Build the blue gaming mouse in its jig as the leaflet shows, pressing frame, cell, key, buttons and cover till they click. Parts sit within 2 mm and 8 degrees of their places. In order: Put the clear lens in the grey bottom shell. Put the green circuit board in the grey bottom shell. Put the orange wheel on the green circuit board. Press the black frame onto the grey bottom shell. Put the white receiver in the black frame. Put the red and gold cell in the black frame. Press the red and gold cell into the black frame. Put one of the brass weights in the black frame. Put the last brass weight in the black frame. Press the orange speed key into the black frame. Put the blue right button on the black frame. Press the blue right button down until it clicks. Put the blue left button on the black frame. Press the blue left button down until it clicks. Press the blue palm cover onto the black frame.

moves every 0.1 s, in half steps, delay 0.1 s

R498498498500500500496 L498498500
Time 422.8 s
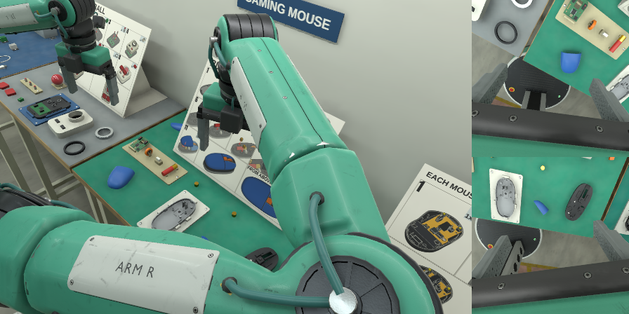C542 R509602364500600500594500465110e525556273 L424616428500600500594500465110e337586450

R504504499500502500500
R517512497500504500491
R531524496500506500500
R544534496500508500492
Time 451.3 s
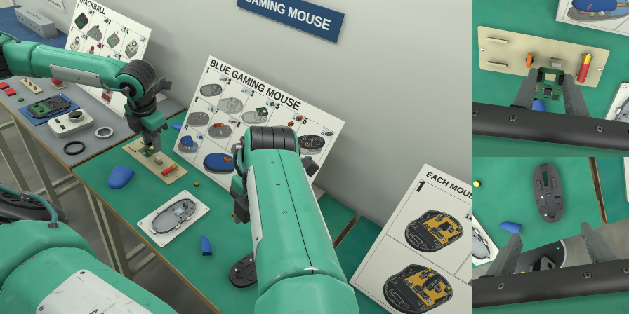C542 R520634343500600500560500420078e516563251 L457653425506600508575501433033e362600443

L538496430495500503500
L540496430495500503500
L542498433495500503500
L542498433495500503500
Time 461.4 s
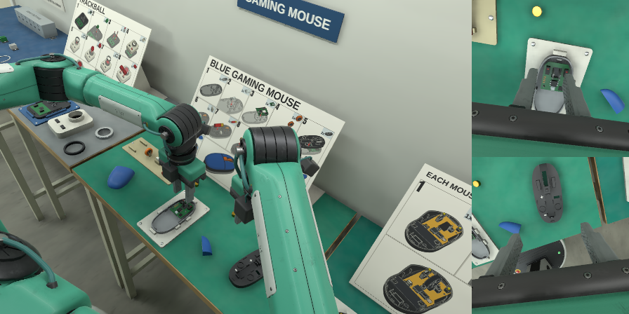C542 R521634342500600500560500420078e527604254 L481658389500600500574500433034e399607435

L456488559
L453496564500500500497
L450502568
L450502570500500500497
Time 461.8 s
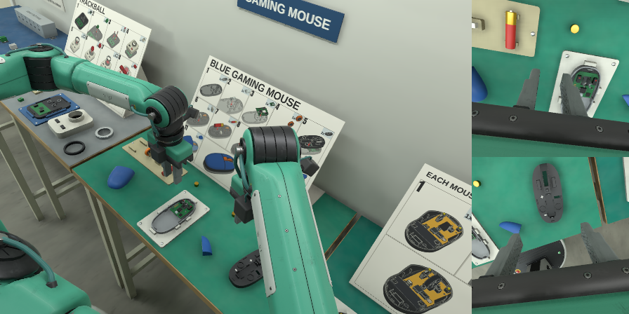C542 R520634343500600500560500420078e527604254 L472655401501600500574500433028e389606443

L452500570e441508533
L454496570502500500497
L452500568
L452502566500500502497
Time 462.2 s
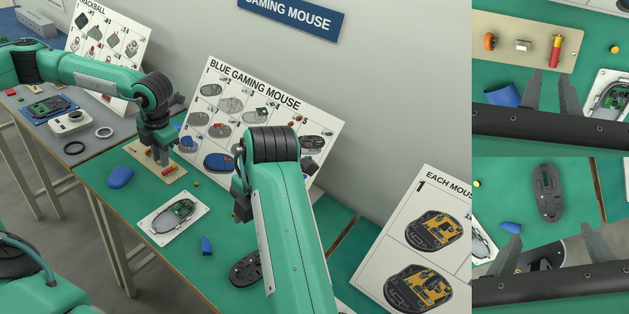C542 R520634343500600500560500420078e527604253 L462656416501600500574500433022e376606451

L455506563
L462506558500500500500
L471512543
L478514528
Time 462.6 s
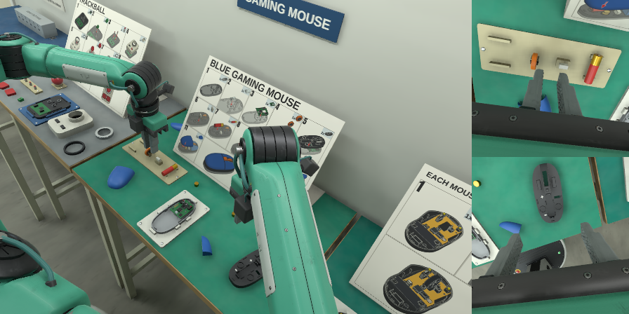C542 R520634343500600500560500420078e527604253 L454657429500600500574500433019e364606456

L487516514
L493516507
L495516503
L496512501
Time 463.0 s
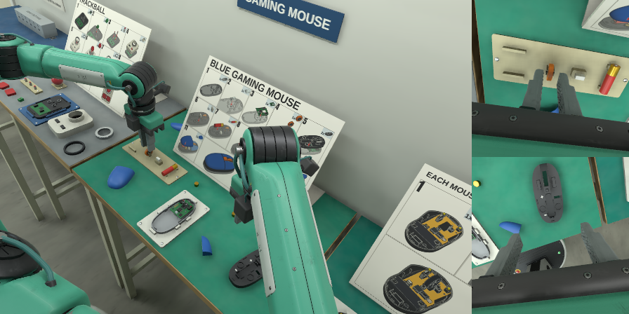C542 R520634343500600500560500420078e527604253 L451660433500600500574500433019e361608457

L498508500
L498506500
hold
L498500500
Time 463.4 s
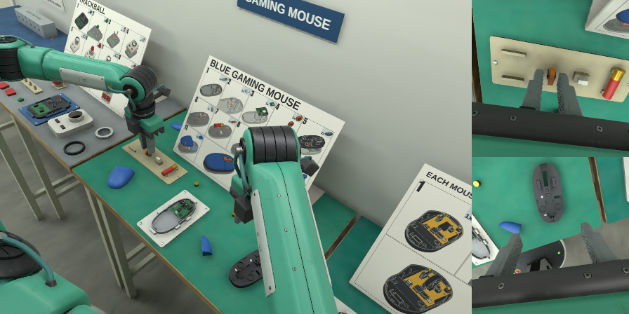C542 R520634343500600500560500420078e527604253 L451663434500600500574500433019e360609456

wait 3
L498500498
L499500496500500500497
hold
hold
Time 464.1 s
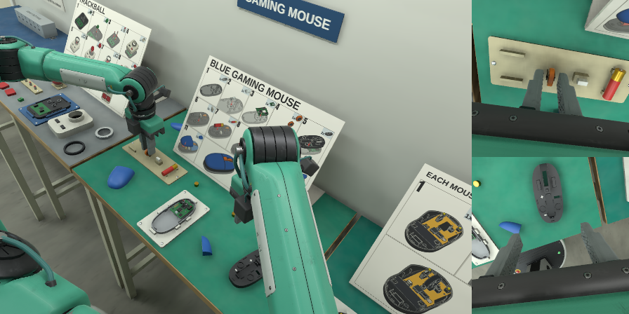C542 R520634343500600500560500420078e527604253 L451663433500600500574500433019e361609456

hold
hold
L498498500500500500497
hold
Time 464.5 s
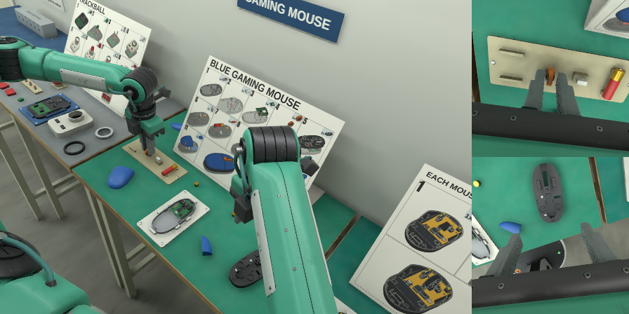C542 R520634343500600500560500420078e527604253 L451663433500600500574500433016e361609456

L498498500500500500497
hold
L498498500500500498497
hold
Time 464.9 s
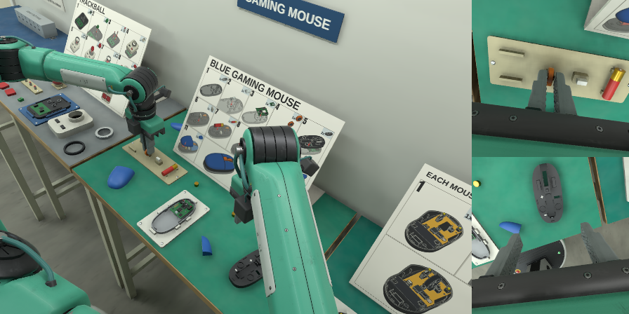C542 R520634343500600500560500420078e527604253 L451663433500600500574500433010e361609456

L498498500500500500500
hold
hold
L496494499
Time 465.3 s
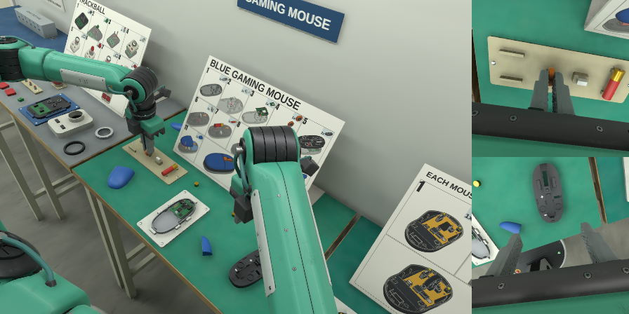C542 R520634343500600500560500420078e527604253 L451663433500600500574500433007e361609456

L496488499
L496480497
L499476496
L503472493
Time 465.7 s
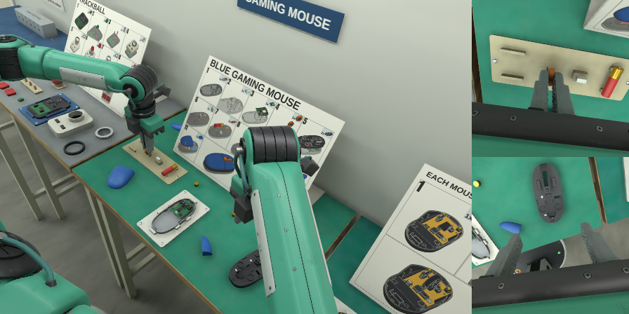C542 R520634343500600500560500420078e527604253 L451661433500600500574500433007e361608456

L509470487
L512468482
L513470474
L523480458
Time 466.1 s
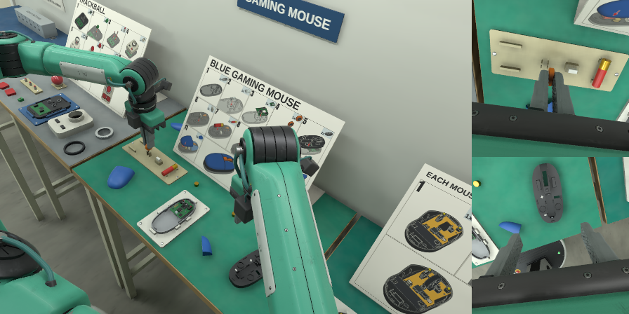C542 R520634343500600500560500420078e527604253 L453656431500600500574500433007e363605456

L534492441
L540498432
L538498430
L538498432
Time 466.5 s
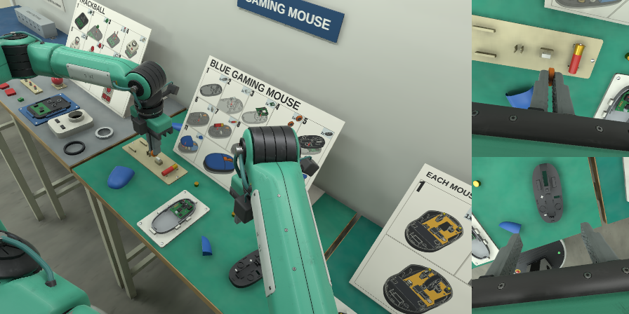C542 R520634343500600500560500420078e527604253 L460653420500600501574500433007e373604453

L538498432
L540498432
L540496432
L539498434
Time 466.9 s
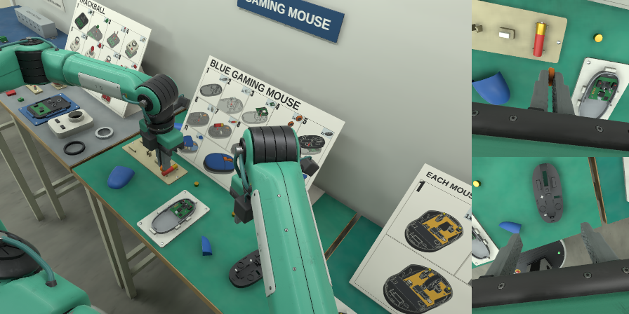C542 R520634343500600500560500420078e527604253 L468653406500600501574501433007e385604446

L539502438
L535504444
L530504449
L525504458
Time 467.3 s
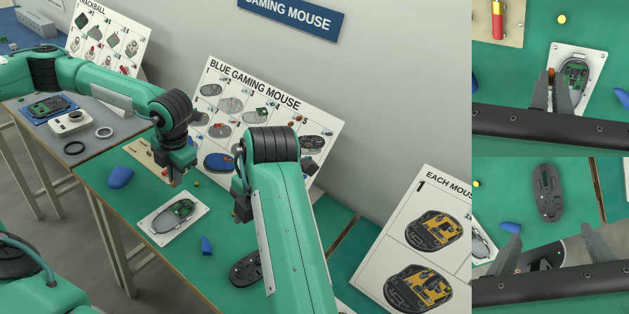C542 R520634343500600500560500420078e527604253 L477654393500600501574501433007e396604438

L519506467
L512510480
L506510489
L501508496
